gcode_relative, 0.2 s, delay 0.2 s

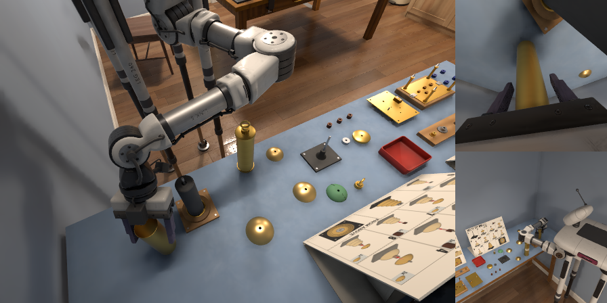R 680 -367 108, 36 -29 -89, 63 78 0, 74. Base. Camera 918 -294 618, -50 32 -81, 61 79 -7

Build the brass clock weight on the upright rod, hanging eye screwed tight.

G91 G1 X0.0 Y0.0 Z0.0 A0.0 B0.0 C0.0 S73.1
